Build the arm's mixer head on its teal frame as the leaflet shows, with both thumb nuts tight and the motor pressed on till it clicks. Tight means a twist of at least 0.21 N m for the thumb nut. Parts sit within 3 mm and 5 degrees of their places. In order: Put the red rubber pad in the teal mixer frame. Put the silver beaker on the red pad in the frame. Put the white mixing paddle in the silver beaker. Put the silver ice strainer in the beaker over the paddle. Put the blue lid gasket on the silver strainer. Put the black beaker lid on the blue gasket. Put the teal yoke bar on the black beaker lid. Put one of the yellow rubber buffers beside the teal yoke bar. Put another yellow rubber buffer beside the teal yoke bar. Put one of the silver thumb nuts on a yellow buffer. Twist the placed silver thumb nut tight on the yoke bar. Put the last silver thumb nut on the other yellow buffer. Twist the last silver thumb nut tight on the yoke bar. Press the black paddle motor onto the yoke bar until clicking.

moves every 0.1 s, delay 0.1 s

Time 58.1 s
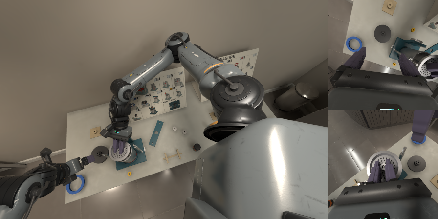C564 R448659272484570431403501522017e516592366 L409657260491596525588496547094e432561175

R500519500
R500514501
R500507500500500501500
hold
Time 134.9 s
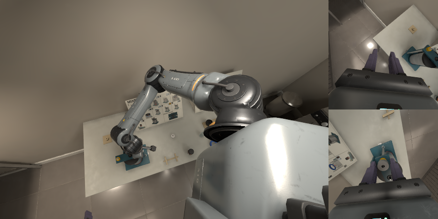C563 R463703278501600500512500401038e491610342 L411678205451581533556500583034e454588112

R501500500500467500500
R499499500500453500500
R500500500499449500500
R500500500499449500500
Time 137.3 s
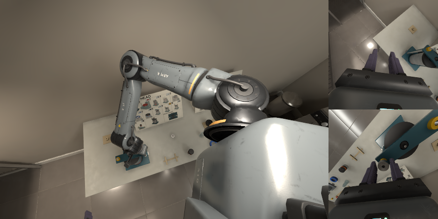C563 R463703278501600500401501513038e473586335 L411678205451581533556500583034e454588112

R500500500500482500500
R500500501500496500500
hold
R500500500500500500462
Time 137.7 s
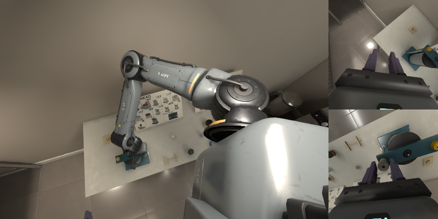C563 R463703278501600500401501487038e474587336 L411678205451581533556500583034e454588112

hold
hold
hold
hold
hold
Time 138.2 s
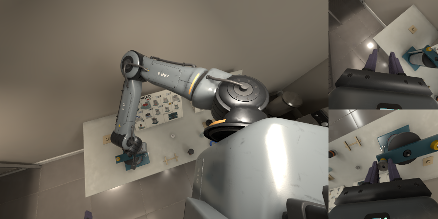C563 R463703278501600500401501487028e474587336 L411678205451581533556500583034e454588111

R500500500500512500500
R500500500500533500500
R500500500500547500500
R500500500500550500500
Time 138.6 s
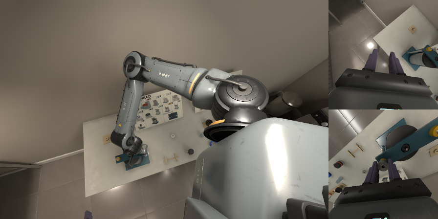C563 R463703278501600500402501520028e475589337 L411678205451581533556500583034e454588112

R500500500500551500500
R501500500501551500500
R501500500501551500500
R501500500501551500500
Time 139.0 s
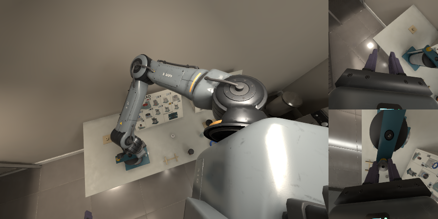C563 R463703278500600500445500583028e480595340 L411678205451581533556500583034e454588111

R501500500501551499500e506510501
R501500500500551499500
R501500500501551500500
R501500499501551500500
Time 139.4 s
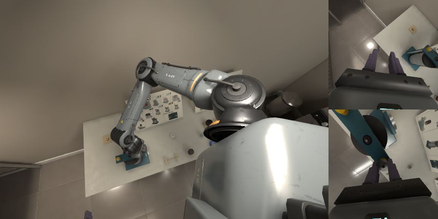C563 R463703278500600500520500598028e484600341 L411678205451581533556500583034e454588111

R501500499500551499500e506509500
R501500499500551499500
R501500499501551499500
R501500499500551499500
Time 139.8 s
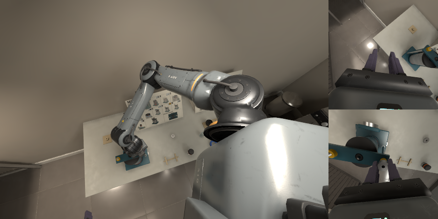C563 R463703278500600500583500555028e487604342 L411678205451581533556500583034e454588111

R501500499500551499500
R501500499500550499500e504508498
R500500499500550499500
R500500499500551499500e499500499
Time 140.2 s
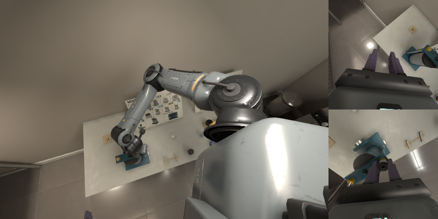C563 R463703278500600500598500481028e490609342 L411678205451581533556500583034e454588111

R500500499500551499500
R500500499500551499500e497497499
R500500499500552500500
R500500499500551500500e502504499
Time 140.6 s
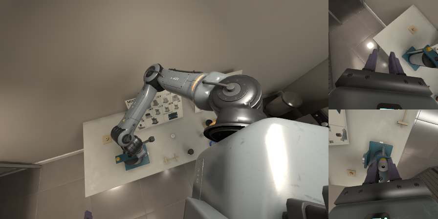C563 R463703278501600500556500417028e490609342 L411678205451581533556500583034e454588111

R500500499500539500500
R500500499500519500500
hold
hold
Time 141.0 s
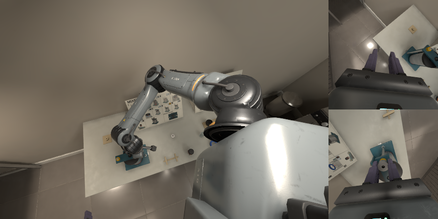C563 R463703278500600500512500401028e492610342 L411678205451581533556500583034e454588111

R500500500500499500510
hold
hold
hold
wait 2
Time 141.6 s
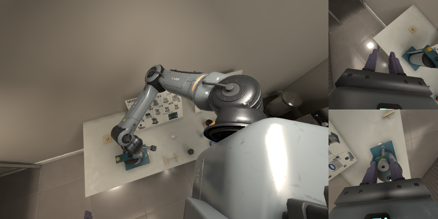C563 R463703278500600500513500401038e492610342 L411678205451581533556500583034e454588111

R500500500500497500500
R500500500500479500500
R500500500500459500500
R499500500500450500500
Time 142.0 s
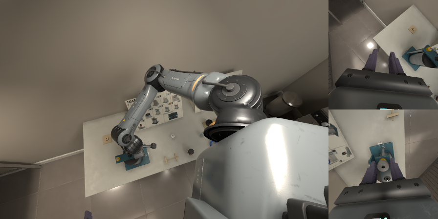C563 R463703278500600500535500406038e491610342 L411678205451581533556500583034e454588111

R500500500500449500500e490488499
R500500500500449500500
R500500500500449500500
R501500500499449499500
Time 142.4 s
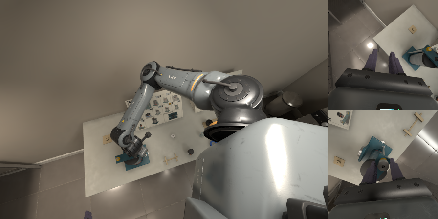C563 R463703278500600500591500459038e488605342 L411678205451581533556500583034e454588111

R500500500499449500500
R499500500500449500500e491488498
R500500500500449500500
R499499500499449500500
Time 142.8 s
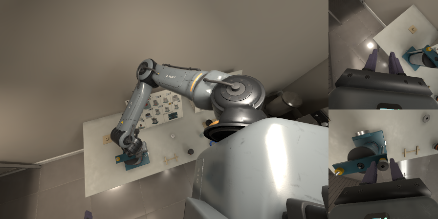C563 R463703278501600500593499535038e484601341 L411678205451581533556500583034e454588111

R501500500499449500500e491488498
R500500500500449500500
R500499500500450500500
R500499500499450500500
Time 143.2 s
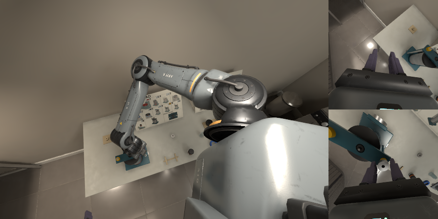C563 R463703278501600500541499591038e480596340 L411678205451581533556500583034e454588111

R500500500499449500500e491487495
R500500500500449500500
R499500500500449500500
R500500500499449500500
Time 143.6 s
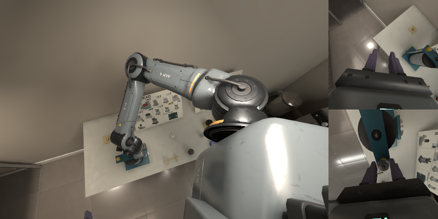C563 R463703278501600500465500594038e476591337 L411678205451581533556500583034e454588111

R500500500499449500500
R500500500499449500500e496494497
R500500500499449500500e498497498
R501500500500449500500e500500500
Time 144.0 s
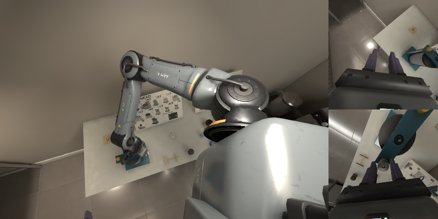C563 R463703278501600500409501541038e473587335 L411678205451581533556500583034e454588112

R500500500500453500500e500500500
R500500500500471500500
R500500500500490500500
R500500499
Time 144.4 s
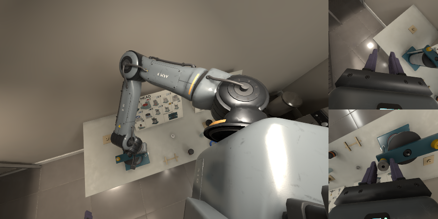C563 R463703278501600500401501487038e473586335 L411678205451581533556500583034e454589112

R500500500500500500462
hold
hold
hold
hold
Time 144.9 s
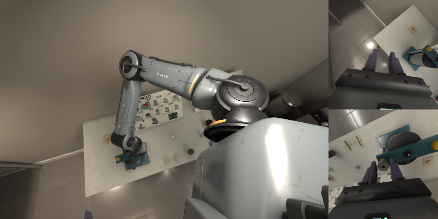C563 R463703278501600500401501487030e473586335 L411678205451581533556500583034e454589112

hold
R500500500500504500500
R500500500500522500500
R500500500500541500500
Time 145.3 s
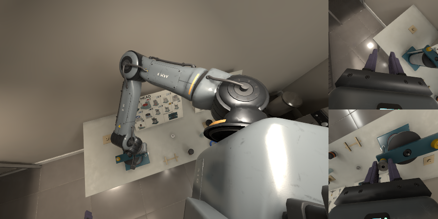C563 R463703278501600500400501494029e473586335 L411678205451581533556500583034e454589112

R500500500500549500500
R500500500500551500500
R500500500500551500500
R500500500501551500500
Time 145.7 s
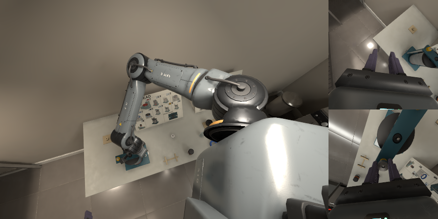C563 R463703278501600500423501563029e477592338 L411678205451581533556500583034e454589111

R500500500501551500500
R500500500500551500500
R501500500500551500500
R501500500501551500500
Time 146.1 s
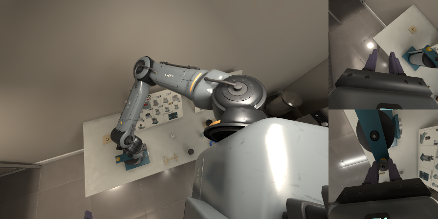C563 R463703278501600500490501600029e482598341 L411678205451581533556500583034e454588112

R501500499501551500500e505509500
R501500499501551499500
R501500499501551499500
R501500499501551500500
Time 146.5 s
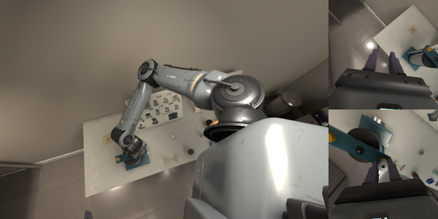C563 R463703278501600500564500577029e486602342 L411678205451581533556500583034e454588111

R501500499501551500500
R500500499500551499500
R500500499500551499500e505508499
R500500499500551499500
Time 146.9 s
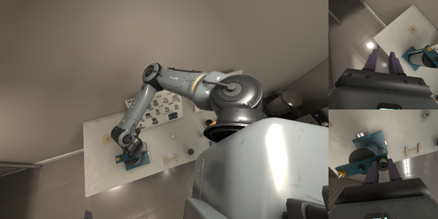C563 R463703278500600500600500510029e489608342 L411678205451581533556500583034e454588111

R500500499500551499500e504506499
R500500499500551499500e499500499
R500500499500551499500
R500500499500551499500e499500499
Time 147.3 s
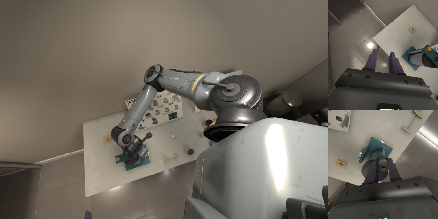C563 R463703278500600500577500437029e491609342 L411678205451581533556500583034e454588111

R500500499500551499500e497498499
R500500499500547500500
R500500500500529500500
R500500500500510500500
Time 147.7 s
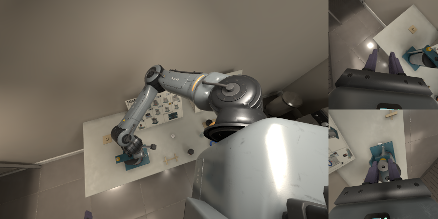C563 R463703278501600500517500401029e491610342 L411678205451581533556500583034e454588111

hold
hold
R500500500500500500510
R500500500500500500509
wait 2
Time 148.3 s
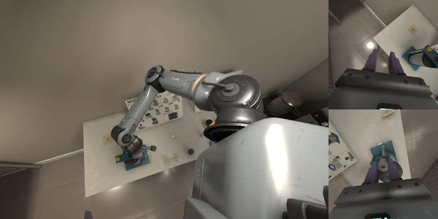C563 R463703278501600500513500401029e492611342 L411678205451581533556500583034e454588111

hold
hold
R500500500500497500500
R500500500500478500500
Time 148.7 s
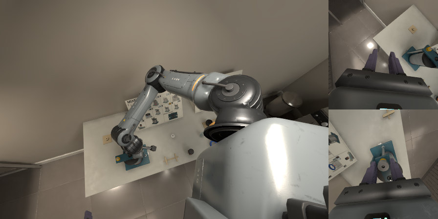C563 R463703278501600500514500401038e492611342 L411678205451581533556500583034e454588111

R500500499500459500500e491490499
R500500499500451500500
R499500500499449500500
R500500501499449500500
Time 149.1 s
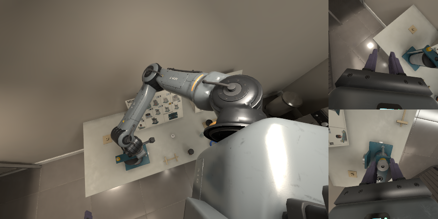C563 R463703278501600500568500427038e489608341 L411678205451581533556500583034e454588111

R500500501500449500500
R500500500500449500500e490488498
R500499499500449500500
R500499500500449500500
